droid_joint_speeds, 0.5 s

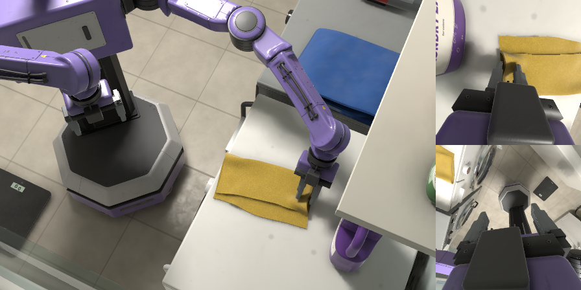R joints 143 7 67 83 110 106 -151, 423 33 296, 0 0 -100, 0 -100 0, 94. L joints 90 48 77 39 -34 -81 -38, 672 462 38, 31 -31 -90, -71 -70 0, 26. Torso joints 705. Camera 1083 123 1448, -40 11 -91, 33 94 -3

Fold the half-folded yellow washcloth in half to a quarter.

[0.00, 0.00, 0.00, 0.00, 0.00, 0.00, 0.00, 0.00, 0.23, 0.12, -0.10, 0.26, -0.08, -0.15, 0.26, 0.46, 0.000]
